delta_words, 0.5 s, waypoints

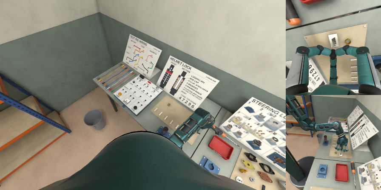R 390 761 253, 4 100 5, -100 5 -8, 13, tips 0 -15 136, 13 7 136, -12 7 136. Base. Camera 833, 0 82 57, 100 0 0

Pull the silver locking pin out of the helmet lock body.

R left 7 down 2 near 5 tipaway 4 tipright 6 close 13t500507495i489493491m511493491 B500500500
